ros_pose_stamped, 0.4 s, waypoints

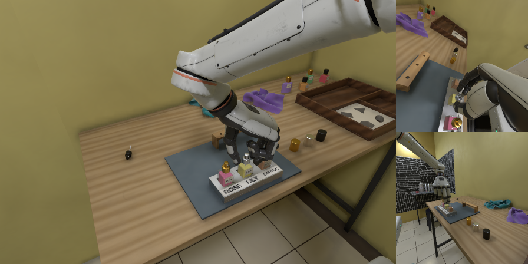R 489 41 91, 0 0 -100, -23 -97 0, 30, tips 22 41 177, 34 92 178, 9 92 178, -14 57 94, -31 56 85. Camera 112 348 513, 75 -33 -58, -42 -91 -3
pose: {position: {x: 0.4893, y: 0.0411, z: 0.0914}, orientation: {x: -0.993, y: 0.115, z: -0.002, w: 0.000}}
gripper: {position: 0.0295}
thumb: {thumb_x: 0.0219, thumb_y: 0.0410, thumb_z: 0.1767}
index: {index_x: 0.0336, index_y: 0.0920, index_z: 0.1780}
middle: {middle_x: 0.0090, middle_y: 0.0916, middle_z: 0.1780}
ring: {ring_x: -0.0139, ring_y: 0.0568, ring_z: 0.0941}
little: {little_x: -0.0306, little_y: 0.0559, little_z: 0.0850}

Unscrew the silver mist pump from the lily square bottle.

pose: {position: {x: 0.4903, y: 0.0402, z: 0.0901}, orientation: {x: -0.940, y: 0.340, z: -0.001, w: -0.002}}
gripper: {position: 0.0296}
thumb: {thumb_x: 0.0220, thumb_y: 0.0406, thumb_z: 0.1767}
index: {index_x: 0.0333, index_y: 0.0921, index_z: 0.1781}
ring: {ring_x: -0.0140, ring_y: 0.0569, ring_z: 0.0942}
little: {little_x: -0.0304, little_y: 0.0559, little_z: 0.0850}
